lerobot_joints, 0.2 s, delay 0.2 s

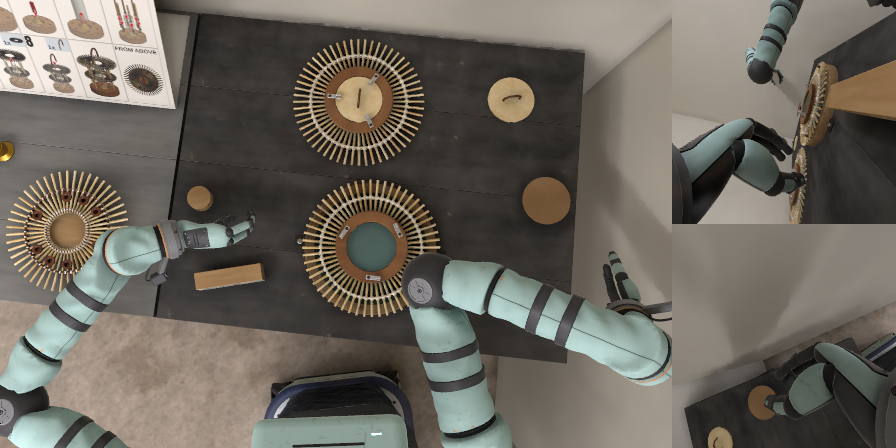R joints 121 11 70 130 -29 -143 119, 444 -465 192, 89 -9 -44, -45 -32 -83, 24, tips 13 22 104, 18 58 106, 3 58 106. L joints 83 79 -56 104 -43 42 74, 596 122 79, 44 -51 -73, 24 86 -45, 27, tips 13 -19 105, 18 -58 105, 4 -59 105. Torso joints 75. Base. Camera 430 -30 1137, 13 -1 -99, -11 -99 0
{"right_j1.pos": 120.8, "right_j2.pos": 10.7, "right_j3.pos": 70.4, "right_j4.pos": 129.7, "right_j5.pos": -29.2, "right_j6.pos": -143.4, "right_j7.pos": 118.6, "right_grip.pos": 30, "right_thumb_x.pos": 13.1, "right_thumb_y.pos": 21.7, "right_thumb_z.pos": 104.3, "right_index_x.pos": 17.6, "right_index_y.pos": 58.0, "right_index_z.pos": 105.6, "right_middle_x.pos": 3.4, "right_middle_y.pos": 58.5, "right_middle_z.pos": 105.6, "left_j1.pos": 83.4, "left_j2.pos": 78.8, "left_j3.pos": -55.8, "left_j4.pos": 104.3, "left_j5.pos": -42.9, "left_j6.pos": 42.4, "left_j7.pos": 74.3, "left_grip.pos": 33, "left_thumb_x.pos": 13.0, "left_thumb_y.pos": -19.3, "left_thumb_z.pos": 104.6, "left_index_x.pos": 17.8, "left_index_y.pos": -58.4, "left_index_z.pos": 105.5, "left_middle_x.pos": 3.6, "left_middle_y.pos": -59.2, "left_middle_z.pos": 104.8, "t1.pos": 74.6, "forward.pos": 0.0, "left.pos": 0.0, "turn_left.pos": 0.0}

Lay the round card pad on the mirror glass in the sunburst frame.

{"right_j1.pos": 119.8, "right_j2.pos": 8.4, "right_j3.pos": 88.2, "right_j4.pos": 122.9, "right_j5.pos": -28.6, "right_j6.pos": -139.7, "right_j7.pos": 123.8, "right_grip.pos": 34, "right_thumb_x.pos": 13.0, "right_thumb_y.pos": 19.4, "right_thumb_z.pos": 104.6, "right_index_x.pos": 17.8, "right_index_y.pos": 59.1, "right_index_z.pos": 105.8, "right_middle_x.pos": 3.4, "right_middle_y.pos": 59.0, "right_middle_z.pos": 105.8, "left_j1.pos": 83.0, "left_j2.pos": 76.9, "left_j3.pos": -54.6, "left_j4.pos": 99.8, "left_j5.pos": -43.8, "left_j6.pos": 50.5, "left_j7.pos": 64.6, "left_grip.pos": 34, "left_thumb_x.pos": 13.1, "left_thumb_y.pos": -19.2, "left_thumb_z.pos": 104.6, "left_index_x.pos": 17.9, "left_index_y.pos": -58.5, "left_index_z.pos": 105.5, "left_middle_x.pos": 3.6, "left_middle_y.pos": -59.3, "left_middle_z.pos": 104.8, "t1.pos": 73.9, "forward.pos": 0.0, "left.pos": 0.0, "turn_left.pos": 0.0}
